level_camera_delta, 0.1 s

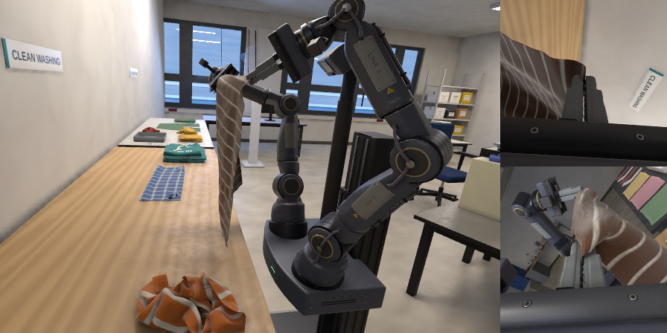R -72 -13 981, 27 6 -96, -63 76 -13, 2. L 5 -19 663, -80 57 18, -60 -79 -12, 2. Base. Camera 1318, 2 28 96, 100 -7 0

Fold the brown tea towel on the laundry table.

R501500502500501495498 L502500500500500499498 B500500500
